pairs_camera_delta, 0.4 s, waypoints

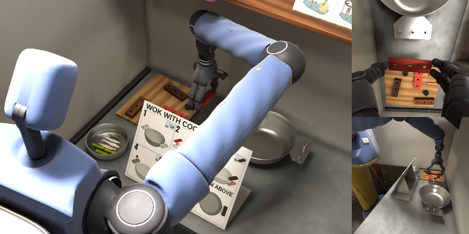R 111 -75 1999, 2 69 73, -55 61 -56, 106, tips 0 -66 177, 15 63 178, -15 63 178. Base. Camera 1549, -1 -68 -73

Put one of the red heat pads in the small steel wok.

position x=+46 y=+23 z=-21 grip=-15 thumb thumb_x=+0 thumb_y=+6 thumb_z=+0 index index_x=+0 index_y=-5 index_z=+0 middle middle_x=+0 middle_y=-5 middle_z=+0 | base forward=+0 left=+0 turn_left=+0.0
